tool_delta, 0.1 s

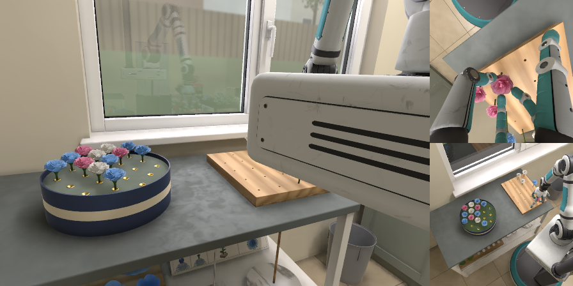R 267 246 688, -3 100 3, -46 -4 89, 38, tips 0 -27 146, 102 -33 139, 17 22 147, -15 21 147, -97 -32 141. Base. Camera 347, 1 28 96, 100 -3 0

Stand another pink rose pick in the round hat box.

R500500474500500500485t500504498i502499499m497498499r503497499l500500500
